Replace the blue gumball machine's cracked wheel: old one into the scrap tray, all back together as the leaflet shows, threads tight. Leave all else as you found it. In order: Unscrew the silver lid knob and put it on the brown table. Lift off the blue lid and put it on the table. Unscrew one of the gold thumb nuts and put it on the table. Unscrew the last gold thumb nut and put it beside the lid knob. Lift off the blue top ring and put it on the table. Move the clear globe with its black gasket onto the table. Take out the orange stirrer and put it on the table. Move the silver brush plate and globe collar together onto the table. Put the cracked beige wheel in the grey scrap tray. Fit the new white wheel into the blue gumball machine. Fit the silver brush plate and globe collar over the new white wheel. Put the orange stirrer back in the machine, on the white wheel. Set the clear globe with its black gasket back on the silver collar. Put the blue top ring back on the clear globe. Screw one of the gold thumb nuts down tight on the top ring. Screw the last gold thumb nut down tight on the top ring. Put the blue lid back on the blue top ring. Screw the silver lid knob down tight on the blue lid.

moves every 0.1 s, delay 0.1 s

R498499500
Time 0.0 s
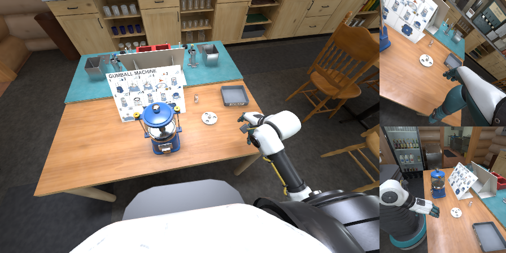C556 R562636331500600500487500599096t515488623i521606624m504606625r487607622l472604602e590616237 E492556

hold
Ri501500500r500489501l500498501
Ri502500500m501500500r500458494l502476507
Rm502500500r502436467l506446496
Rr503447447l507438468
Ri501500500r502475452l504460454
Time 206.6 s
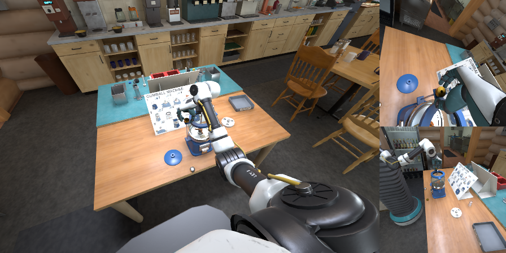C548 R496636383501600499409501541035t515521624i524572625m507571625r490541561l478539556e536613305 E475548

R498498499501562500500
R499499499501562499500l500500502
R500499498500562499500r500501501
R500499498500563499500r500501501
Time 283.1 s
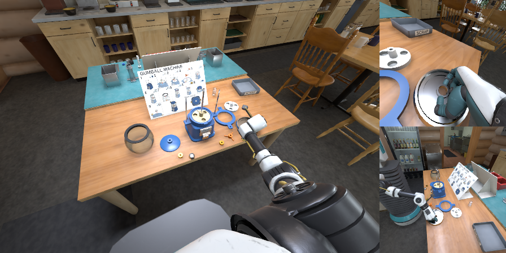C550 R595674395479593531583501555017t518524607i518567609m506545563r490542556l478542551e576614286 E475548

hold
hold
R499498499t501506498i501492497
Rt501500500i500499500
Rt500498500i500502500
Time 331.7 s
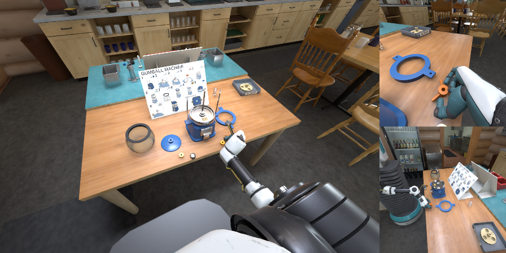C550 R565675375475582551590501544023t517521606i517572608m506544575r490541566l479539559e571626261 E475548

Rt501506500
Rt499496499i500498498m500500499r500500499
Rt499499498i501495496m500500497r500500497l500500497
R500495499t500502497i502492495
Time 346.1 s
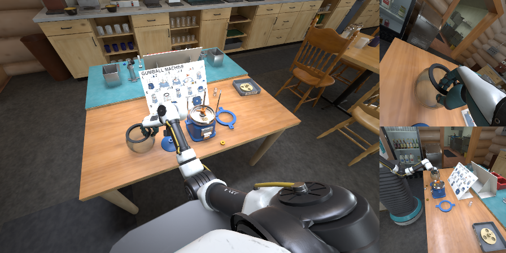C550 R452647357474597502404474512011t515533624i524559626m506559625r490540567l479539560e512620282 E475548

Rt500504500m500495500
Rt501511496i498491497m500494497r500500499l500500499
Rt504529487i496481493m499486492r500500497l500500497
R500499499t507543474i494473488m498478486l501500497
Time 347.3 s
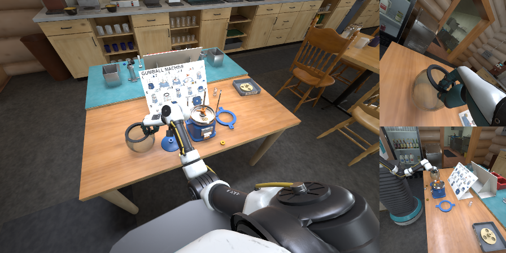C550 R452643357466594504407466511002t515539623i525555626m507557626r490540559l479540554e515622282 E475548

R499485499
R499493499m497475483r499501498l500501499
hold
hold
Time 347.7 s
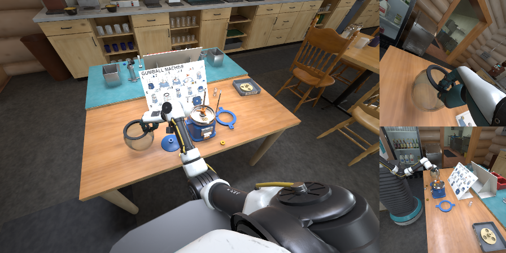C550 R452639357465594504407465511002t514539623i525555626m507557626r490541557l479541552e515621283 E475548

Rt508542473r500502499l500501499
R500498498500500501500
R501494499500501501500
R505485499500503501500
R510473501500506501500
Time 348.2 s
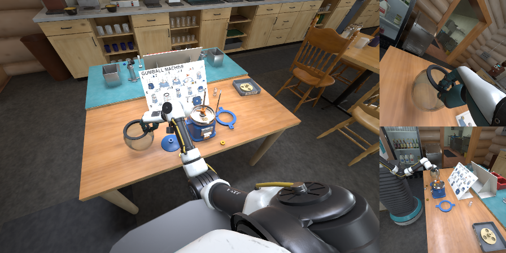C550 R452639357465594504407465512002t514539623i525555626m507557626r490543556l478542551e516621282 E475548

R517460502501508501500
R521450503500511500500
R524443503500512500500
R525442503500513500500
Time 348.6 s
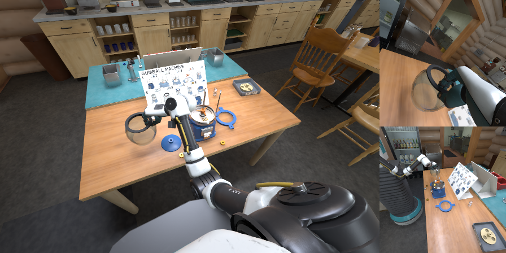C550 R458625358465593508409464521002t514539623i525555626m507557626r490543556l478542551e518622283 E475548

R525442503500513501500
R526441503500513501500
R526442504500512500500
R526441505500512500500t509542473m497474482
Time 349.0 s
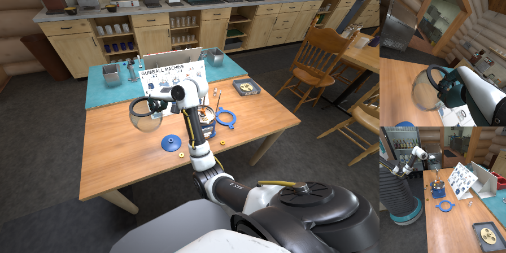C550 R468604360466593513414464537002t514539623i525555626m507557626r490543556l478542551e520619289 E475548

R525442504500512500500
R525442504500513501500
R525443504500513501500
R528446505500514501500
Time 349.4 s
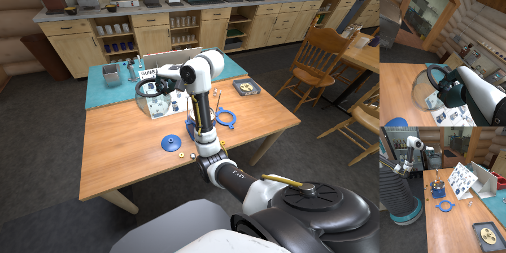C550 R478582362469593519422464550002t515539623i525555626m507557626r490543556l478542551e522612301 E475548

R536451507500516500500
R545461509500519500500
R553474511500524500500
R557488512500526501500
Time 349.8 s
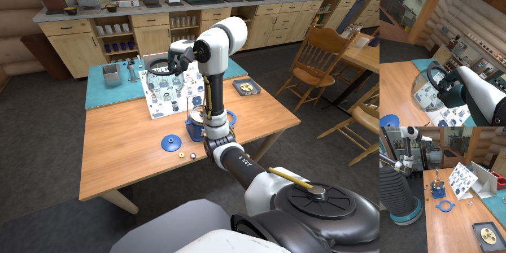C550 R492564366473593524434464566002t515539623i525555626m507557626r490543556l478542551e530601312 E475548

R557498511500527501500
R556505511501525500500
R550509509501522500500
R540515507501518500500
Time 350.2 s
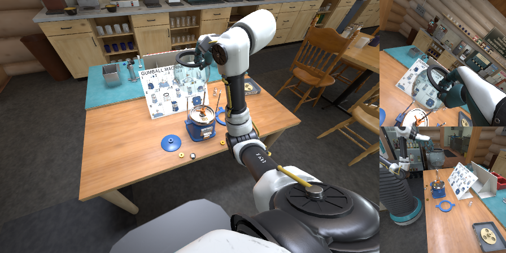C550 R514562371482593532461464585002t515539623i525555626m507557626r490543556l478542551e549600313 E475548

R522523503
R507531500500504500500
R499535498
R498536497
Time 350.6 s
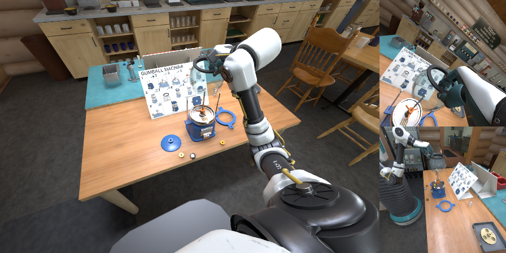C550 R525572373487593534476464590002t515539623i525555626m507557626r490543556l478542551e566604305 E475548

R499539497500500499500
R499541497t510542473i493473485m497473481
R499543498499500499500
R499540498499500500500
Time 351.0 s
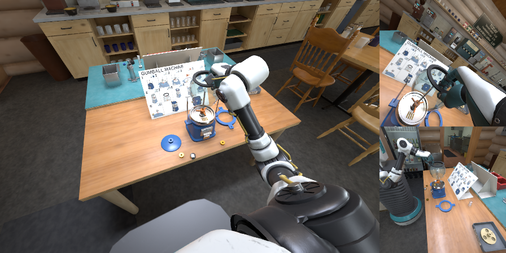C550 R525588373488594533475465590002t515539623i524555626m507557626r490543556l478542551e571611294 E475548

R499534499499500500500
R499524499
R498510499t506542473i494471484m498476483
hold
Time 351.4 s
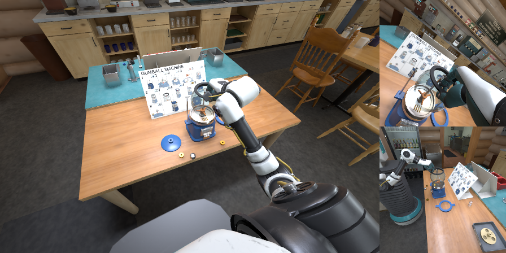C550 R525602373488594531475467591002t518538623i523556626m506554625r490543556l478542551e572616285 E475548

hold
hold
hold
Rt504542474
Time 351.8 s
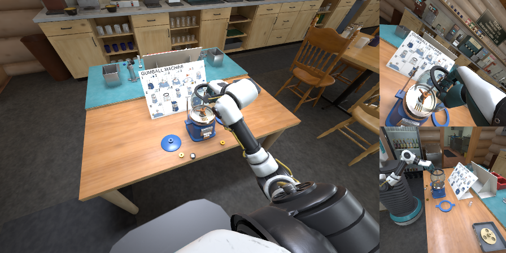C550 R525603373489594532475467591002t518539623i523556626m506554625r490543556l478542551e572617285 E475548

hold
hold
hold
R499502500497499501500
R499507501495498503500
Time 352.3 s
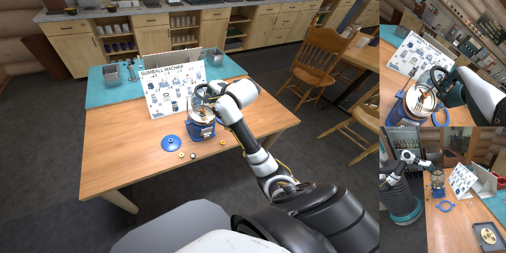C550 R525603373489594531475467591002t518539623i523556626m506555625r490543556l478542551e572617285 E475548

R500510501496499503500
R500509500t503542474i494472485
R499506501
R497503503
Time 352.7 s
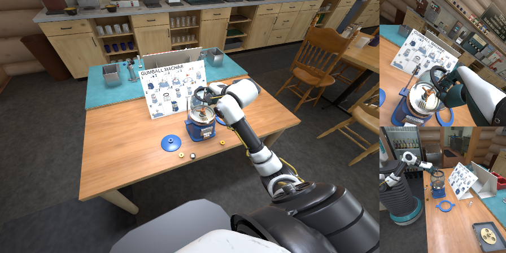C550 R525607373485595526475471592002t518539623i523556626m506555625r490543556l478542551e575615284 E475548

R497502503
R498502502502500501500
R500502499503500501500
R501504496504500501500
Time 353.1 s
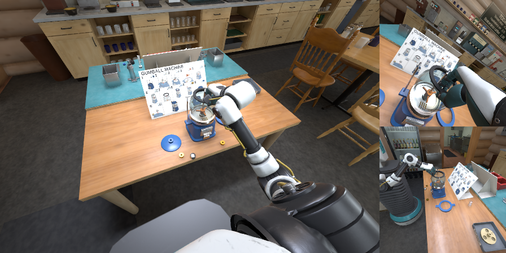C550 R525609375485595527475470592002t517538623i524556626m506555625r490543556l478542551e573617284 E475548

R501505494505500501500t502542474
R501506493505500501500
hold
hold
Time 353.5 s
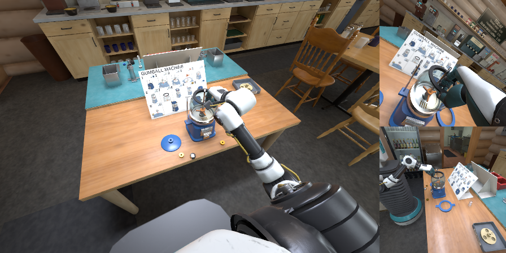C550 R525611374484593532475465590002t516539623i524556626m506555625r490543556l478542551e577617279 E475548

hold
R499500501
R498500502
R496500502
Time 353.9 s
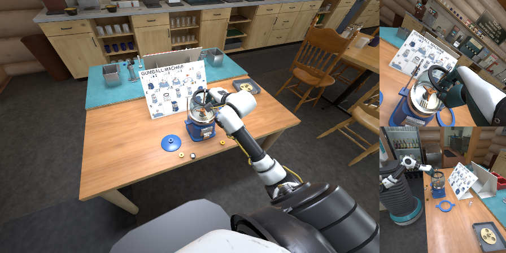C550 R526611373483593533475464590002t516539623i524556626m506556625r490543556l478542551e578617279 E475548

R495500500
R496500497t503541475i493473486
R499499495
R501499495
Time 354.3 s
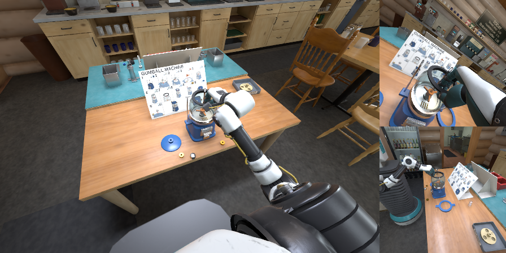C550 R525612373484593532475464590002t515539623i524556626m506556625r490543556l478542551e575618279 E475548

R502499496
R503499498
R503499500
R503499503
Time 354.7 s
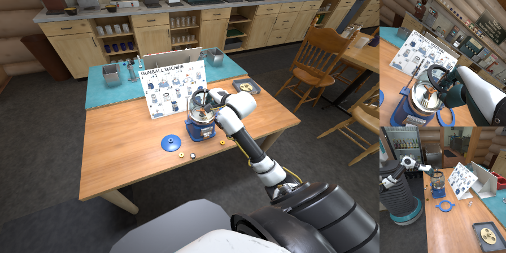C550 R526612372484593533476464590002t515539623i524555626m506556625r490543556l478542551e579617278 E475548

R501499504
R498499505
R496500504
R496500500
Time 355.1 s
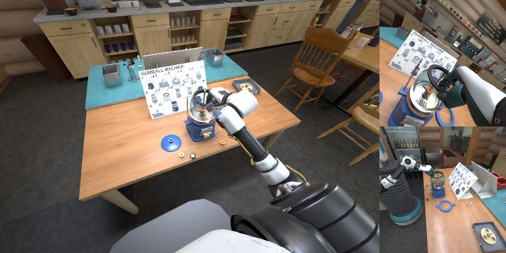C550 R526611373483593532475464590002t515539623i524555626m506556625r490543556l478542551e580616279 E475548

R498500497
R499499497
R499499498
hold
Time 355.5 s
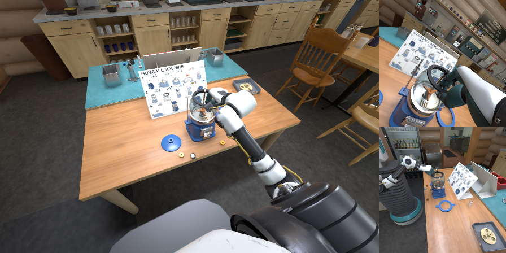C550 R526612373484593532476464590002t515539623i524555626m506556625r490543556l478542551e578617278 E475548

hold
R499500499500500500500t502523490i497486494m499486492
Rt501500500i500499500m500499500
R499500499t500498500i500502500m500502500
R498499499t500496500i500504500m500504500
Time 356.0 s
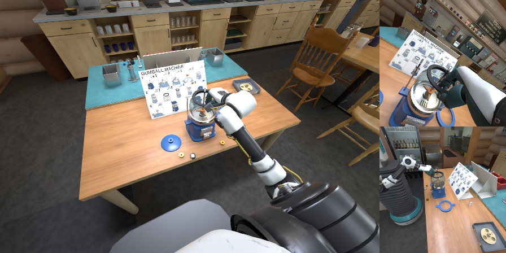C550 R526612373484593532476464590004t515538624i525556626m506557626r490543556l478542551e578617278 E475548

R498491499t499490500i500512499m500509499r500499502l500499501
R499479500500500500500t500485501i500517499m500514499r500496503l500500503
R506469504499500499500t500489501i499512499m500510500r500499505l500499503
R515468509497500499500t500495500i499504499m500504500r500499504l501498506
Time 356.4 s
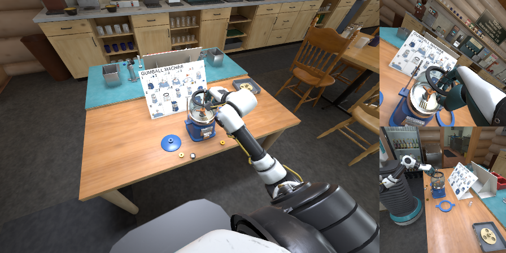C550 R526609373484593532476465590023t515529624i525566626m506566625r490542557l478541552e578616280 E475548

R528475515494500497500i499498500m500499500r500502505
R538483520492500497500t500501500r500499505l500500503
R546489524491501496500m500499500r500499504l500500502
R549492525490501496500i500499500
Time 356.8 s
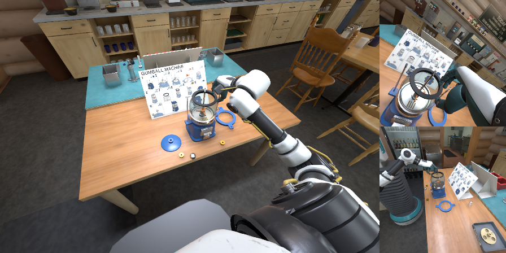C550 R535600378487596526474472592031t515524624i524570625m506570625r490541563l478539558e595597288 E475548

R546501524490501495500r500500501
R542513523491501495500l501500501
R532530519492501496500
R525543515494501497500
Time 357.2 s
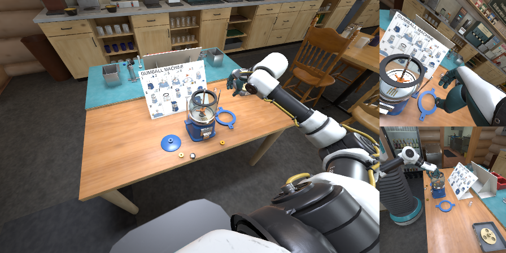C550 R554601387492599513474486596030t515524624i524569626m506570625r490540566l478539559e603580291 E475548

R517552510495501497500
R514556506495501497500
R511556505495501497500
R510556505496500498500
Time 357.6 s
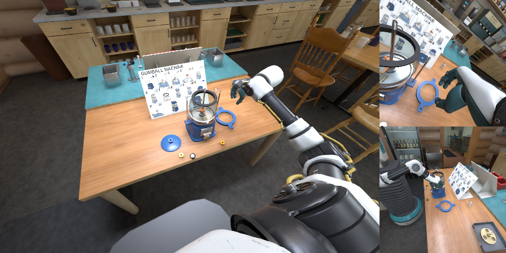C550 R562620391496600504475495597030t515524624i524569626m506570625r490540566l479539559e595593291 E475548

R510556505496500498500
R511555504496500497500
R511554504496501497500
R510552504497501497500
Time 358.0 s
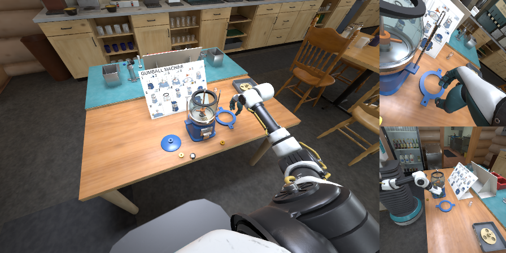C550 R567642393499600498475502597030t515524624i524569626m506570625r490540566l479539559e585603292 E475548

R509543503497501498500
R506530502498500499500
R503515502499500499500
R501505500
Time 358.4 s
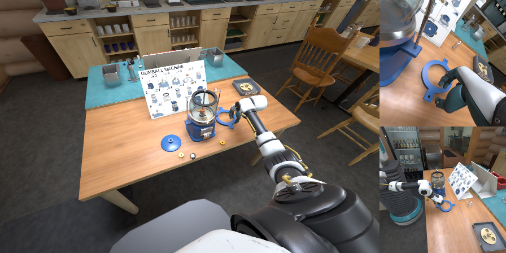C550 R571660395501600493476507597030t515524624i524569626m506570625r490540566l479539559e576607295 E475548

hold
hold
hold
hold
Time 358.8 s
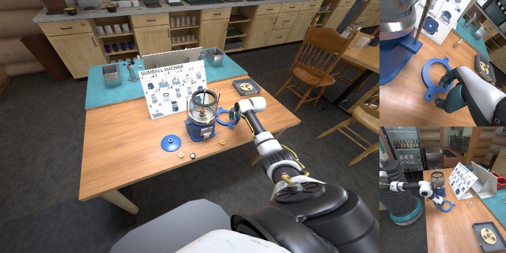C550 R571662395502600492476508597030t515524624i524569626m506570625r490540566l479539559e575608295 E475548

R500498499
R501497499
hold
R500497499
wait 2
R495505497t500490500i500510500m500510500
R490511496t500482500i500518500m500518500
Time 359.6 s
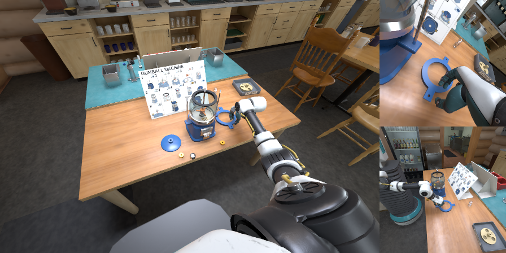C550 R572662395502600492476508597030t515524624i524569626m506570625r490540566l479539559e575608296 E475548

R489516495
R493515496
R496515496
R498513498m500501500
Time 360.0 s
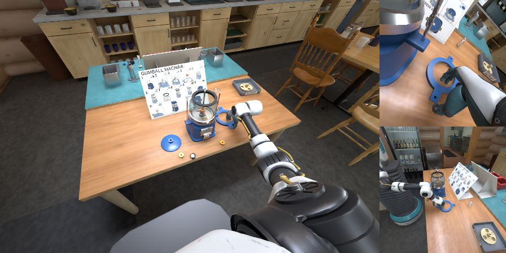C550 R568668394502600492476508597064t515507624i524587626m506587625r490540566l479539559e572610295 E475548

R499508498
R499502499
hold
hold
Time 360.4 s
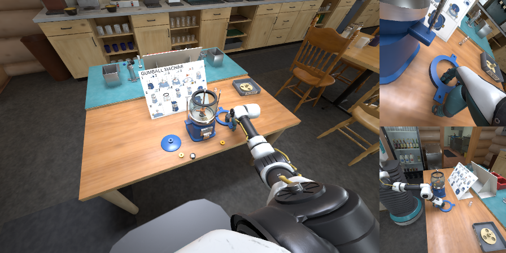C550 R568672394502600493476507597066t515506624i524587626m506587625r490540566l479539559e570611295 E475548

Rm500501500
hold
hold
R500499499
hold
Ri500501500
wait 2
Rt500512500i500489500m500488500
hold
Rt500512500i500489500m500488500
Rt500499500i500500499m500501500
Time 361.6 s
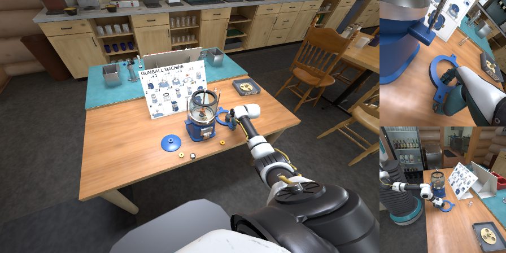C550 R568672394501600493476507597051t515514624i524581626m506579625r490540566l479539559e570611295 E475548

R499499498t501511499i499497500m500496499r500500499l500500499
Rt502523495i499491499m500490497r500500497l500500497
Rt503532492i499486498m499485496
Rt502529492i499485497r500500497
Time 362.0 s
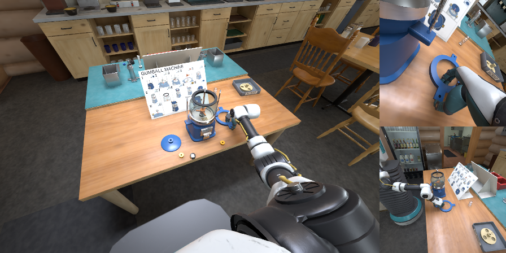C550 R568672394501600493476507597045t515518624i523579625m507578625r490540564l479540558e570611295 E475548

Rt502531491i499482496m499480494r500500497l501501498
R500498499i499482497l501501498
R500494499m500481495r500500497l501501498
R500487499r500500497l500500498
R500478499
